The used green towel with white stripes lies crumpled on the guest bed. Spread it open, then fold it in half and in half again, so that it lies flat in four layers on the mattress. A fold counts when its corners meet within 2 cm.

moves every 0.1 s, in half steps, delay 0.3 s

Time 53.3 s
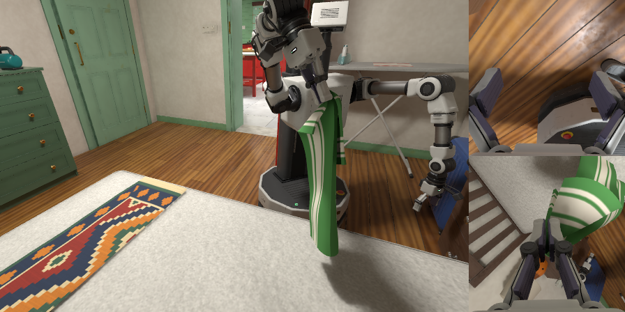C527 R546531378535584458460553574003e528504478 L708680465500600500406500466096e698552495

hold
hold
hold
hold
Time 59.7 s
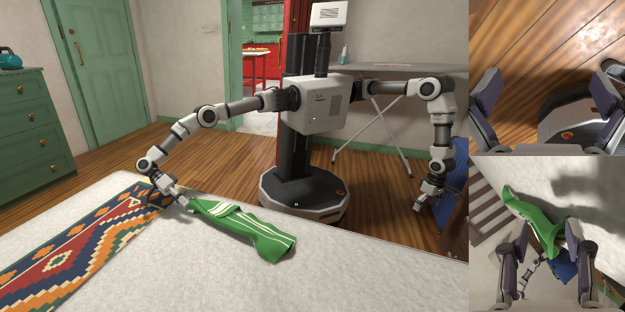C527 R450641428573551453483579559043e467576495 L708680465500600500406500466096e698553495

hold
R502490506507500502500
R500484507514498505500e486494525
R497478510519498506500e483500535
R496478508520500507500e485512533
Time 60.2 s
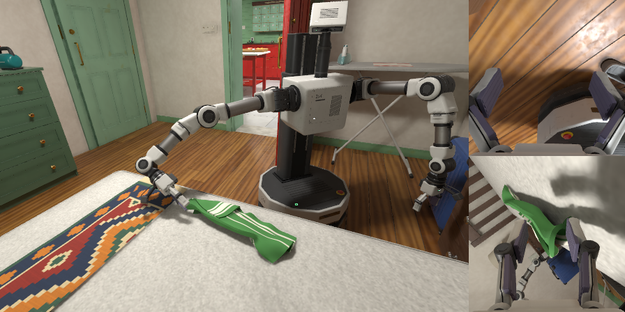C527 R450641428573551454483579560045e467576495 L708680465500600500406500466096e698553495

R493476508527500510500e491512522
R493472510534500512500e500498503
R492466513539500516500e507474482
R493460515539498516500e513452468
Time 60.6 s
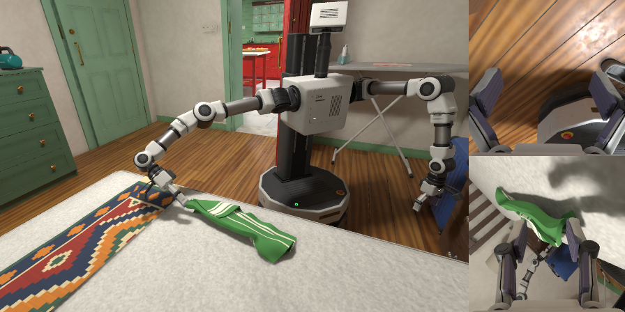C527 R449637429570559461480570569045e464576501 L708679466500600500406500466096e698553495

R500456513535496517500
R506454508532494516500
R516460501530490520500
R523470498531488525500
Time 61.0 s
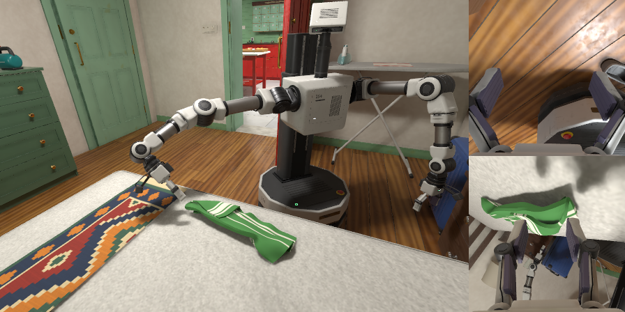C527 R446631431564574478474548584045e465573499 L708680465500600500406500466096e698553495

R532480493529484526500
R534486489526484525497
R536492488523484525497
R538492487521486525500
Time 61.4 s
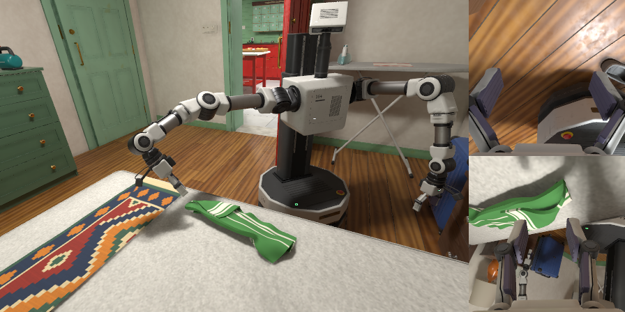C527 R449625430553585498463525589045e469564492 L708680465500600500406500466096e698553495

R537490485512486523500
R537490483504486519500
R537490483500488517500
R537490483501488519500
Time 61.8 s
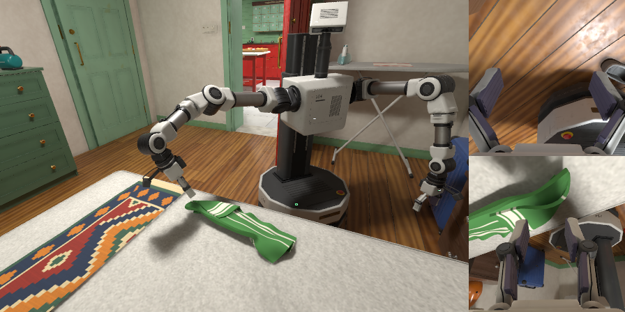C527 R456624427537591516451504587042e474557485 L708680465500600500406500466096e698553495

R537490485505488521500
R537490485509490523500
R535490484507490522500
R535490484503490520500
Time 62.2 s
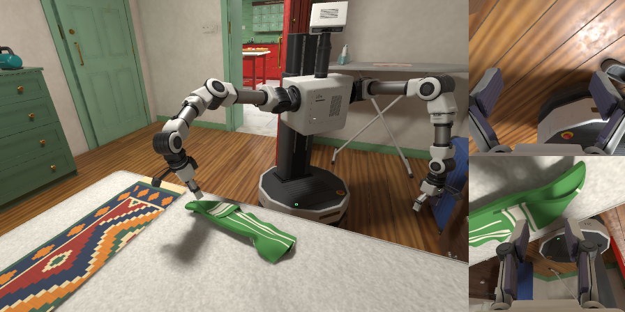C527 R463622423523595521444496583042e477550484 L708679466500600500406500466096e698553495

R535490484500492520500
R535490484500492520500
R535490484508494524500
R534490485515494527497
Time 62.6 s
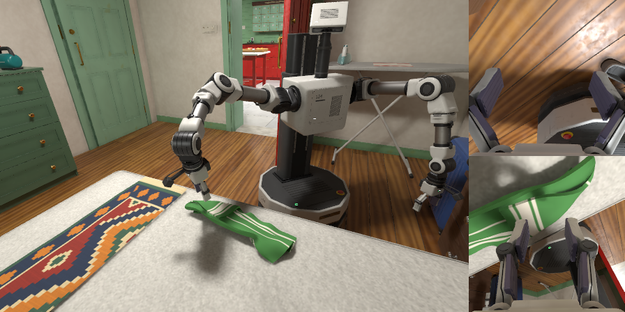C527 R470621420507596526440483578042e483545479 L708680465500600500406500466096e698553495

R535492484521494529500
R535492484524494529500
R537498483525494531500
R537504483525494531500
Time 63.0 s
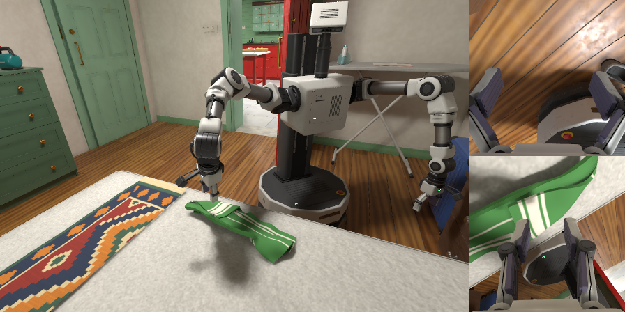C527 R476620416490594532440468574039e492540473 L708680465500600500406500466096e698553495

R538516484525494531500
R540526483528494531500
R540538480528494531500
R540544480524494529500
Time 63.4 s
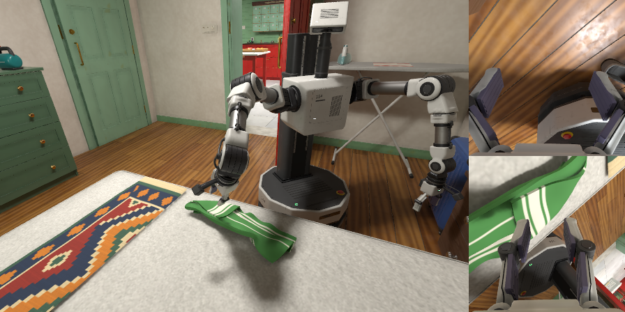C527 R483620412469583547447444564039e509542460 L708680465500600500406500466096e698553495

R527532490514496519500
hold
R502498503
hold
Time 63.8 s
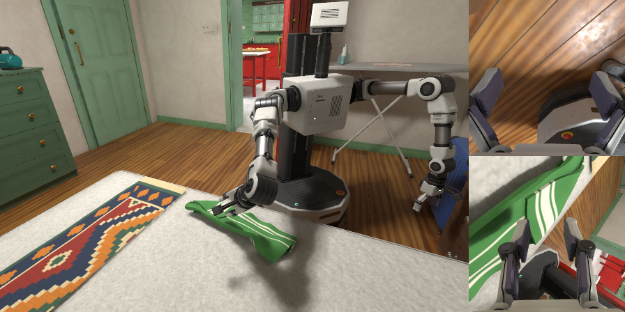C527 R491628408452566559458425550039e527559449 L708680465500600500406500466096e698553495

hold
R500516517
R499536533
R499548543
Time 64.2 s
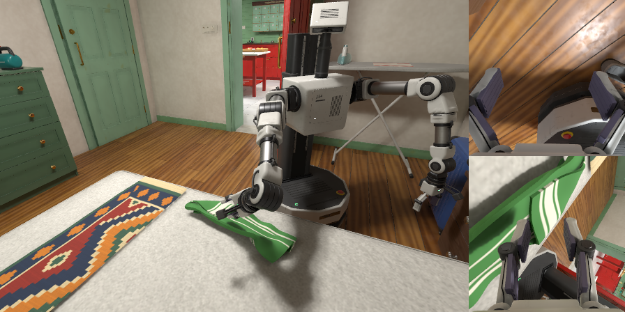C527 R492629408451564559459423549039e530563448 L708679466500600500406500466096e698552495

R500546540
R500528527
hold
hold
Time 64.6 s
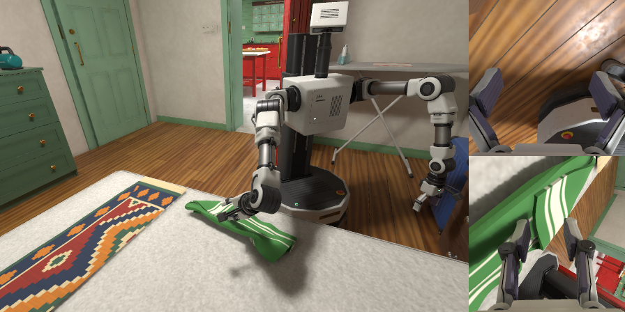C527 R492636413451564559459423549039e528561448 L708680465500600500406500466096e698552495

hold
hold
hold
hold
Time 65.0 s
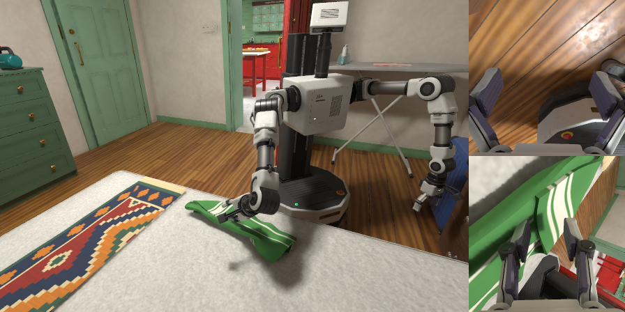C527 R491639415451564559459423549039e527560449 L708680465500600500406500466096e698552495

R498498501
hold
hold
R500498503
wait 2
R494498512
R487498520
R479498523
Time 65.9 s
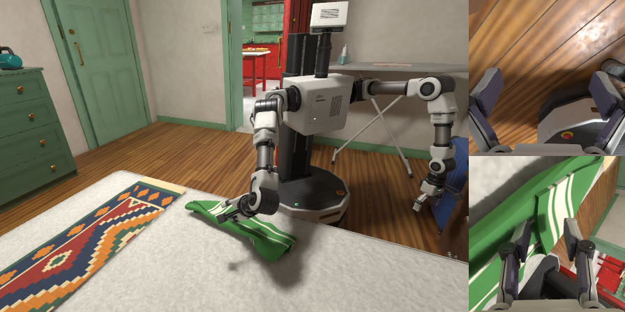C527 R491639415451564559459423550039e527560449 L708680465500600500406500466096e698552495

R477496522
R475496521
R476494518
R484496512
